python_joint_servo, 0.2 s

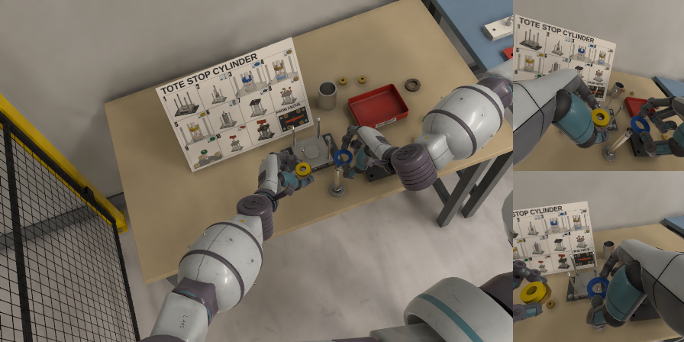R joints 99 35 -92 135 22 -96 143, 598 43 180, 32 48 -81, 82 -57 -1, 25, tips 24 27 133, 25 89 135, 9 56 79. L joints -30 117 29 125 7 -5 144, 623 162 205, -6 -74 -67, -100 7 2, 22, tips 21 -27 153, 23 -84 154, 9 -56 79. Torso joints 451. Base. Camera 121 445 1350, 44 -14 -89, -52 -85 -12
right.servo_j([1.721, 0.602, -1.606, 2.348, 0.392, -1.679, 2.504])
right.gripper.move(0.025)
right.move_thumb(0.024, 0.027, 0.133)
right.move_index(0.025, 0.089, 0.135)
right.move_middle(0.009, 0.056, 0.079)
left.servo_j([-0.516, 2.042, 0.511, 2.177, 0.129, -0.088, 2.518])
left.gripper.move(0.022)
left.move_thumb(0.021, -0.027, 0.153)
left.move_index(0.023, -0.084, 0.154)
left.move_middle(0.009, -0.056, 0.079)
torso.move(0.451)
base.move(0.000, 0.000, 0.000)

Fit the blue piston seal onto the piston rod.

right.servo_j([1.702, 0.534, -1.615, 2.314, 0.380, -1.758, 2.548])
right.gripper.move(0.010)
right.move_thumb(0.025, 0.031, 0.131)
right.move_index(0.026, 0.083, 0.133)
right.move_middle(0.009, 0.055, 0.080)
left.servo_j([-0.524, 2.041, 0.516, 2.179, 0.128, -0.093, 2.518])
left.gripper.move(0.007)
left.move_thumb(0.024, -0.051, 0.148)
left.move_index(0.026, -0.062, 0.148)
left.move_middle(0.009, -0.055, 0.080)
torso.move(0.453)
